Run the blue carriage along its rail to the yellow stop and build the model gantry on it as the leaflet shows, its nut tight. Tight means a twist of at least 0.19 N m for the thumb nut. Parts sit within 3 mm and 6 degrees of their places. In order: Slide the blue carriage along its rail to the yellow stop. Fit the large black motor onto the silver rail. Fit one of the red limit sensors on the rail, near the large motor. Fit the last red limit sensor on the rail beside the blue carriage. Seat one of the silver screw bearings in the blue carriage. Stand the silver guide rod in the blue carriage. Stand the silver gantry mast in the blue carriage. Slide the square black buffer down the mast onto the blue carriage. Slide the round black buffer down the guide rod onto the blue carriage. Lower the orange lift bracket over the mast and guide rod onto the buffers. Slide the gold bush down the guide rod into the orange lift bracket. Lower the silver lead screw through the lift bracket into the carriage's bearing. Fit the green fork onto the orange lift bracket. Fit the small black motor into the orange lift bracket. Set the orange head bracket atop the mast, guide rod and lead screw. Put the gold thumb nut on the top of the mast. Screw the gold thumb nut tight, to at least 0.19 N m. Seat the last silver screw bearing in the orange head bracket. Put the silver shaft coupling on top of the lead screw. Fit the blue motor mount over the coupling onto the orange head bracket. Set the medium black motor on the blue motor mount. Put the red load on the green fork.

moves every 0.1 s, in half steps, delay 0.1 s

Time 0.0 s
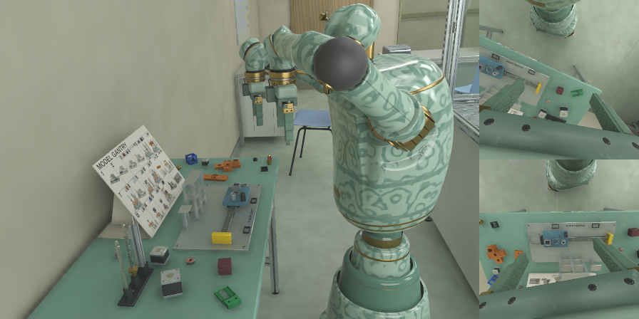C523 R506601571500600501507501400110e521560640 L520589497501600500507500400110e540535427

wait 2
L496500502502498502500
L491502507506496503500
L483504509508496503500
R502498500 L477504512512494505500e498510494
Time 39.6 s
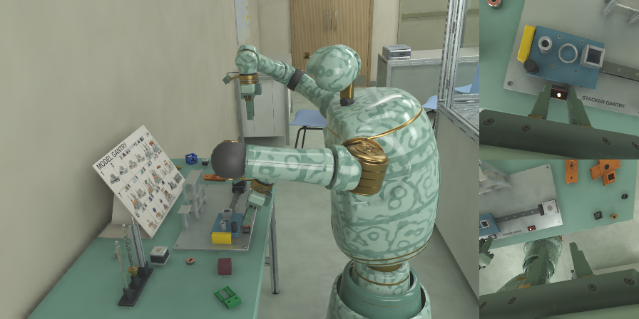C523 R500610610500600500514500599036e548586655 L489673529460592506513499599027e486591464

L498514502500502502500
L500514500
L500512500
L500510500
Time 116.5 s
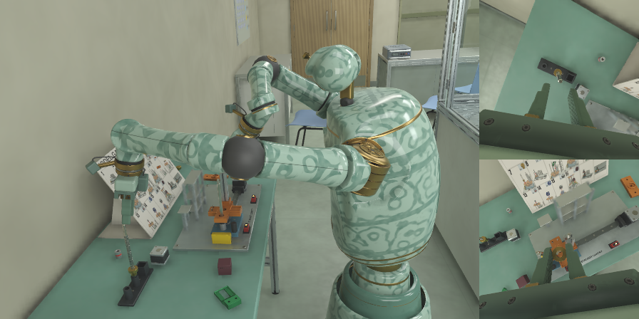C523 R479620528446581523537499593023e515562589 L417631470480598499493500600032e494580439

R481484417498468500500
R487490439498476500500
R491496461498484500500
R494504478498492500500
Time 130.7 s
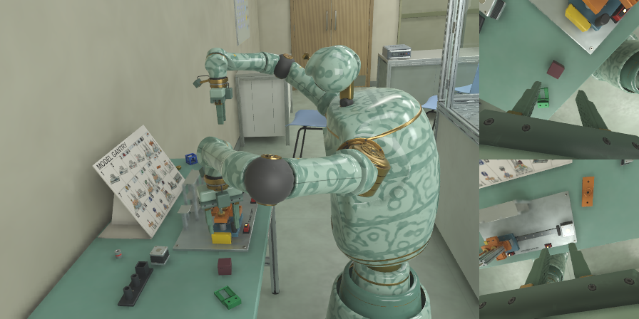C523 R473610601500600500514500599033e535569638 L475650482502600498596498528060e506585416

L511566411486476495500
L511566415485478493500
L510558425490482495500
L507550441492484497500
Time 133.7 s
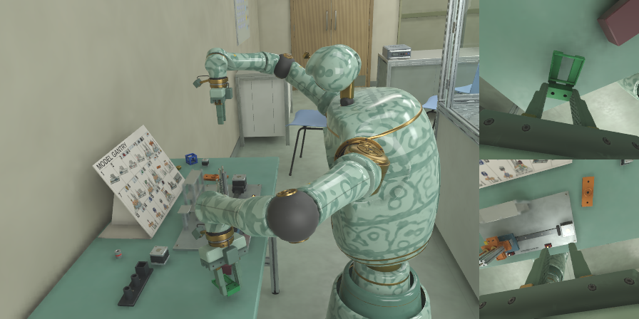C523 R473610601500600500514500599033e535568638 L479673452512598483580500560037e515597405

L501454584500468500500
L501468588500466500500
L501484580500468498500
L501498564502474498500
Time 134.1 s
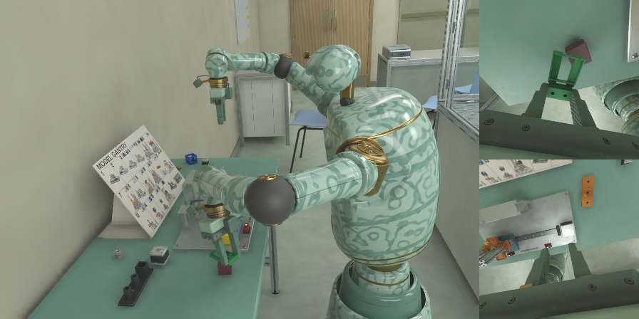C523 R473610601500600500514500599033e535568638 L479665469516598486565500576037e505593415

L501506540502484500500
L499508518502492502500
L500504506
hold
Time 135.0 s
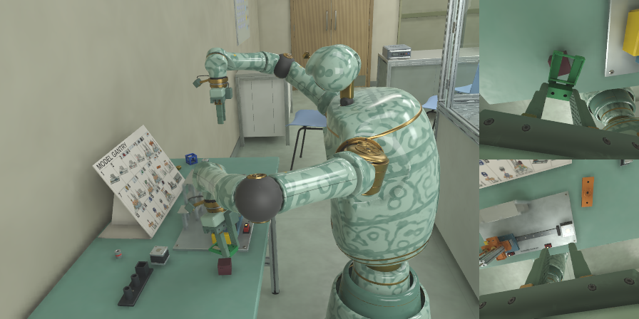C523 R473610602500600500514500599033e534569639 L479666479518598489554499584037e500595421

B512489500
B515487500
B518485500
B520483500
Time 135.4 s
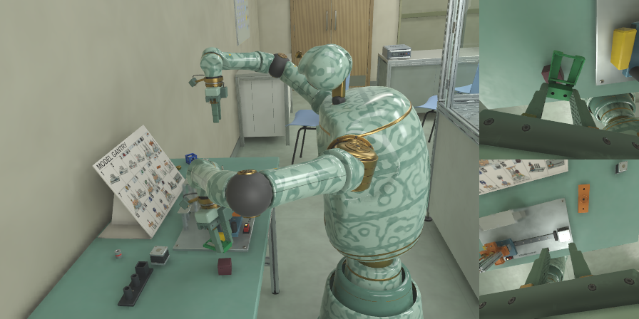C523 R468610608500600500514500599033e530569644 L474666485518598489554499584037e495595426

B520482500
B520482500
B520483500
B518484500
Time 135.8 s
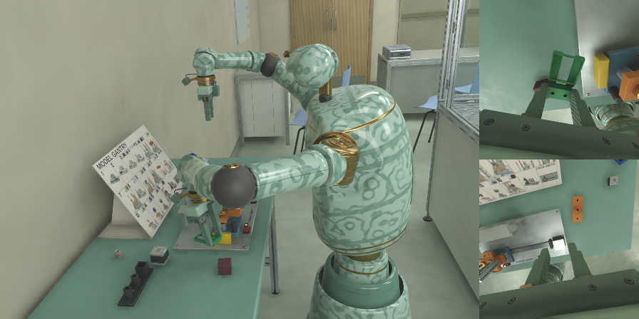C523 R460610617500600500514500599033e522569653 L466666495518598489554499584037e488595435

B516486500
B513488500
B510491500
B506495500
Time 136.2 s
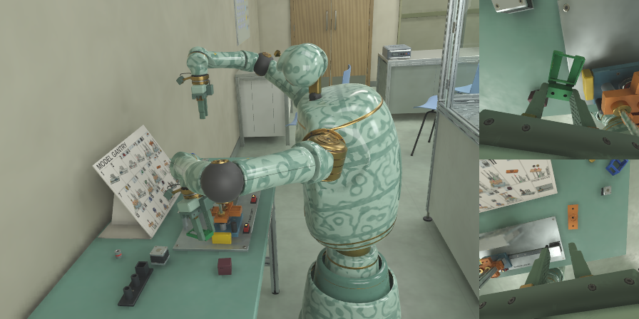C523 R455610623500600500514500599033e516569660 L461666501518598489554499584037e482595442

hold
hold
hold
hold
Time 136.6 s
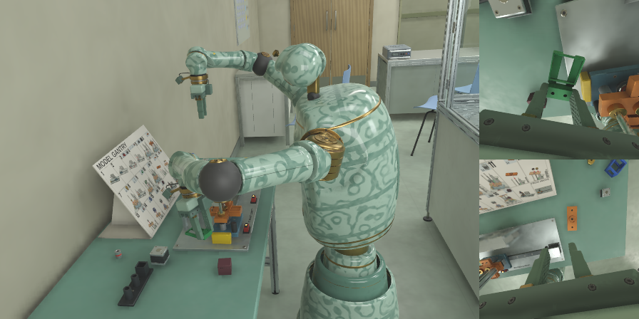C523 R453610624500600500514500599033e515569662 L460666502518598489554499584037e480595444

hold
hold
R502500502500500500517 L502496500
R499512512500500502500 L502482506500498500500
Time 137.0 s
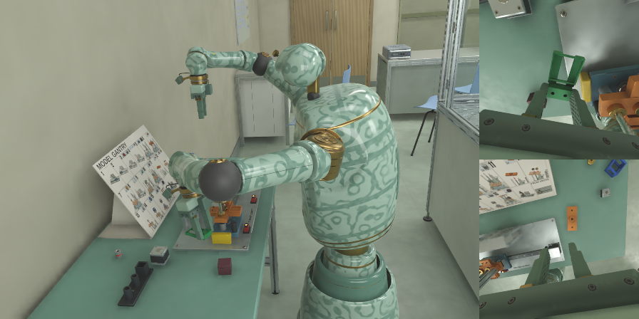C523 R453610624500600500514500599038e515569662 L460666502518598489554499584037e480595444

R496528526500500504500 L503464512500496500500
R494550549500502506500 L506436522500490500500
R491570567501502508500 L506412530500486500500
R490584577503500508500 L507400540500484500500
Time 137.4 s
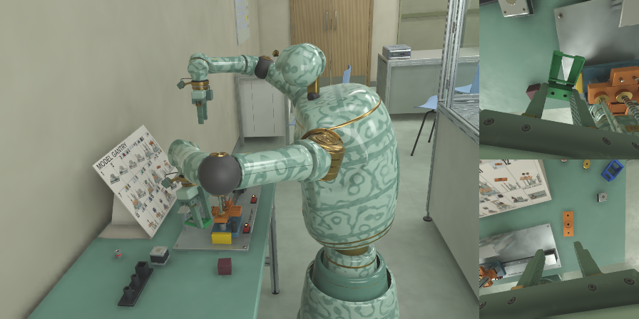C523 R452619632496600500515500599050e517573666 L460655506518598491549499587037e480591445

R490588577503500508500 L510404545498482498500
R488590577503502510500 L510432551498478498500
R488590577501502510500 L511470557500476500500
R488592577501502510500 L511518561502474500500
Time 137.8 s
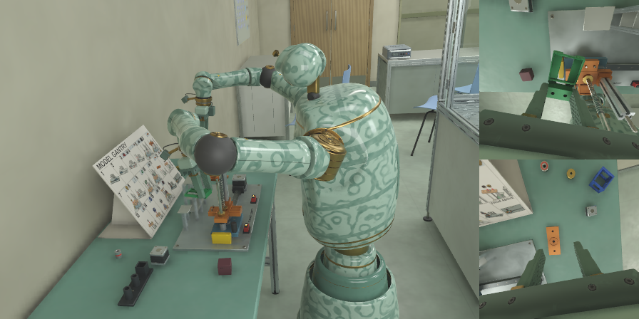C523 R449639649490600502515500599050e522584674 L462638516520598492536500593037e479582451

R488590577503502510500 L509554563502472500500
R490588575503502510500 L509564555500476500500
R490586573503502510500 L505556542500482500500
R491574561503500508500 L504540526502488500500
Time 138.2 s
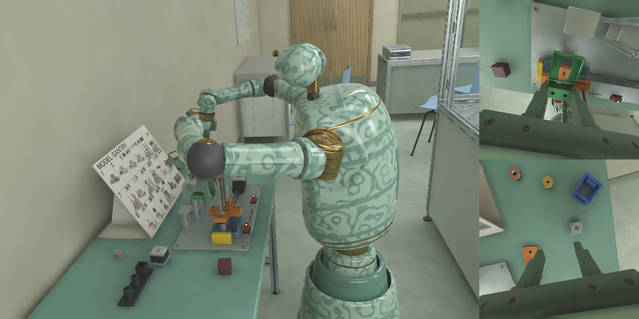C523 R447657664485599502516500599050e526595679 L464647528521598496519500598037e472589460

R494558547502500506500 L503526512
R496536528 L502516504
R497518516500502504500 L502508500
R499506506 L502506498
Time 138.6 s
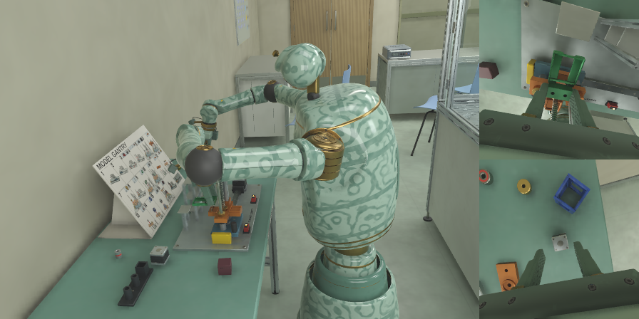C523 R445671675481598503517500599050e527602680 L464654532522598498514499599037e471593463

hold
hold
L500500500
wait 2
L500504502500500502500
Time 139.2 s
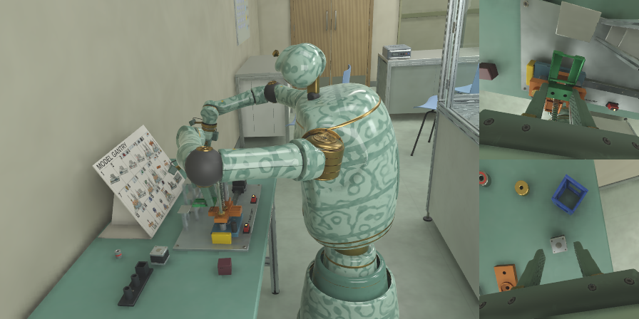C523 R445671676480598504517500598050e527602680 L464655532522598498514499599037e470594463

L500510502500502502500
L500514502
L500514502
L500514500
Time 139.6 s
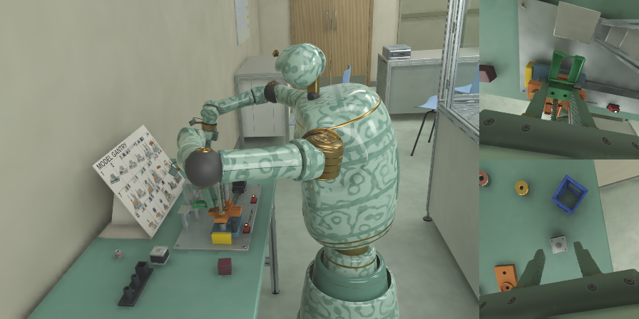C523 R445671676480598504517500598050e527602680 L464656532521598497515499599037e470595463

L500514500
L500514500
L500508500
hold
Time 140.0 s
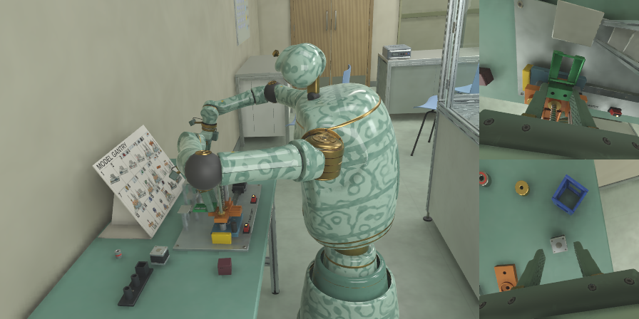C523 R445671675480598504517500598050e527602680 L464660532521598497515499599037e470597463

hold
L502506500
L502508500
L502512500
L502518500
L504520500
R500500500 L504520500
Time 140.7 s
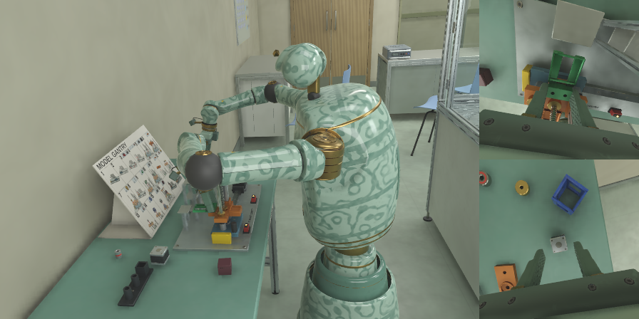C523 R445671675480598504517500598050e527602680 L464660532521598497515499599037e470597463

hold
hold
L504516500
L502510500
L502504500
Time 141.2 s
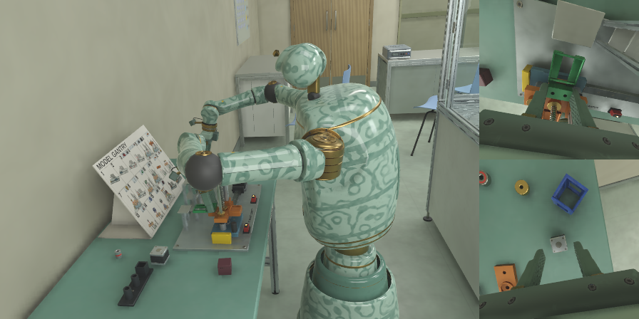C523 R445671675480598504517500598050e527602680 L464660532521598497515499599037e470597463

L502496500
L500490500
L500488500
L500488500502500500500
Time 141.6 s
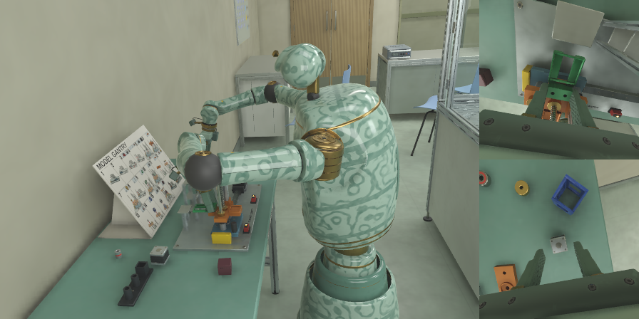C523 R445671675480598504517500598050e528602680 L464660532521598497515499599037e470597463

hold
hold
hold
L500498500
L500500500
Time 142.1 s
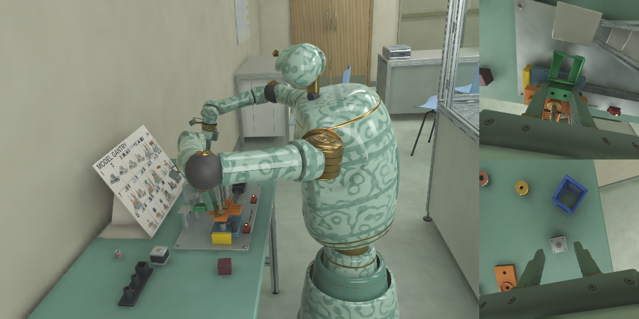C523 R445671675480598504517500598050e528602680 L464659532520598498515499599037e470596463

L500502500
L500502500
hold
L500498500
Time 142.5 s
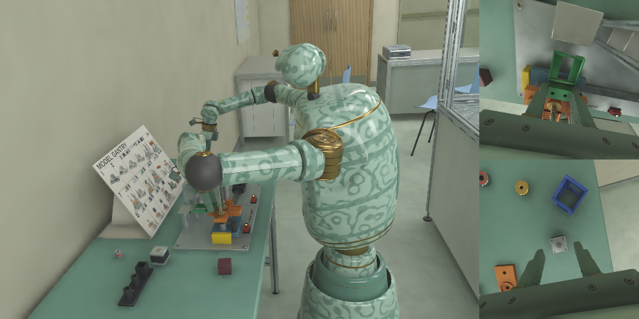C523 R445671675480598504517500598050e528602680 L464660532521598498515499599037e470597463

hold
hold
L500498500498500500510
L500498500498500500509
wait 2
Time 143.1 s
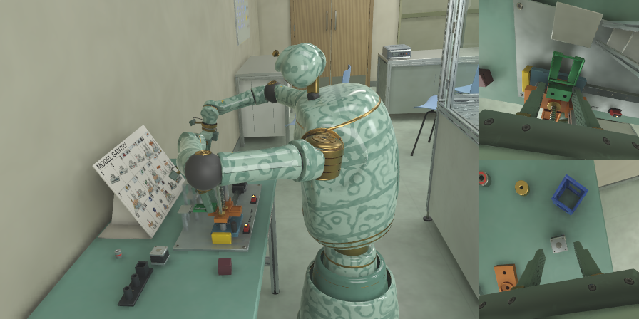C523 R445671676480598504517500598050e528602680 L464660533520598498515499599046e470597463

R500502500 L502496500
R500508500 L500492500
R498518500 L498488500
R494528500 L498482500
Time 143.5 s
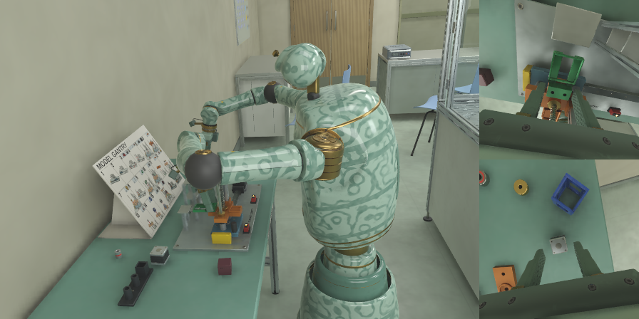C523 R445673676480598504517500598050e527603680 L464659533521598497515499599046e470596463

R494532500500498502500 L498476500
R496526500 L496476500
R498518500500500500500 L496478500
R498510500 L498484500
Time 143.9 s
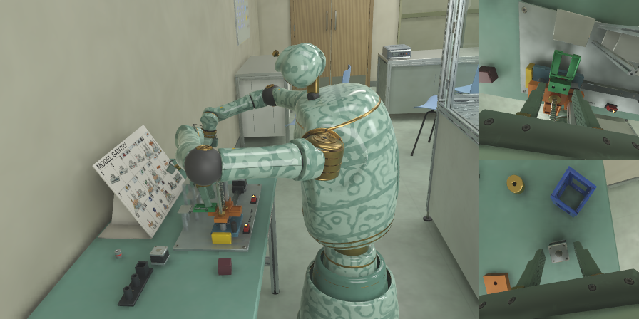C523 R444679676479598503517500599050e525606679 L463654533520598498515499599046e470594464

hold
hold
R500498500500500500469 L502498500
hold
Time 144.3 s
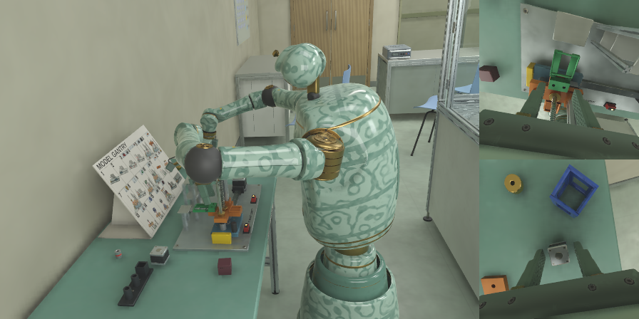C523 R443680676479598503517500599050e525606679 L462653533521598497515499599046e470593464

hold
hold
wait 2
R504492498 L497486486
R505484492 L492472471500500502500
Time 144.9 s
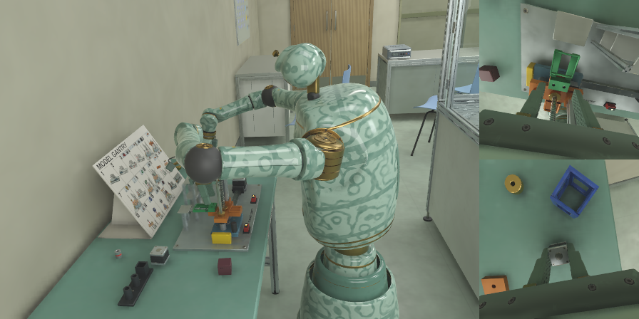C523 R443680676479598503517500599027e525606679 L462653533521598497515499599046e470593464

R514468471e510478505 L484454449502500506500
R522458446 L476438428503500508500
R530452423 L473430414501500508500
R534452405 L468430410499498508500
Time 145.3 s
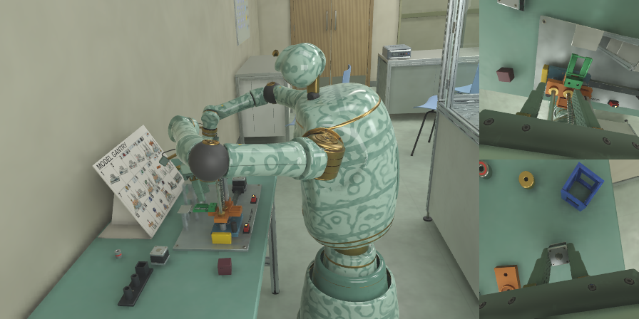C523 R446674670479598504517500599027e527603680 L458643522517599499515499599046e476587454

R534452399 L468434408499498508500
R531450395 L466434404501500508500
R529450393 L466436404501500508500
R527450393 L466438402499500508500
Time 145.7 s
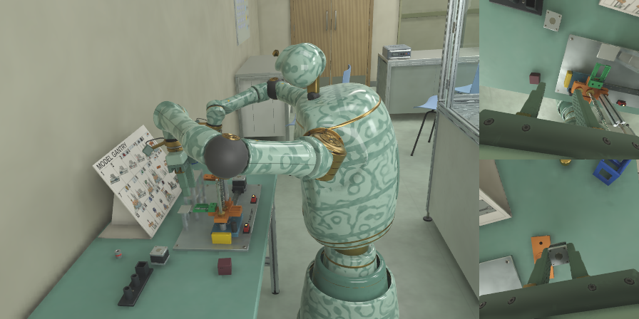C523 R453664648479598504517500599027e528598680 L451628502510599500515499599046e486580442

R525452394498498500500e464470477 L466442402499500508500
R527452391 L466446404499498510500
R527452393500498498500 L471456416499498508500
R527452393 L476466432499500506500
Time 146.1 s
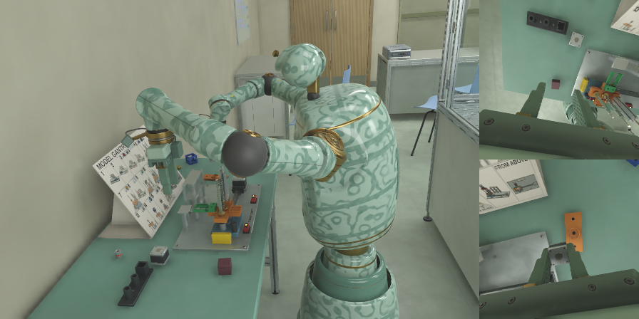C523 R459653625479598503516500599027e521592676 L443615480504600500514499599046e496576434

R527452393 L482480453498500504500
R529452393 L490492473
R529454391 L497496488498500502500
R527452391498498500500
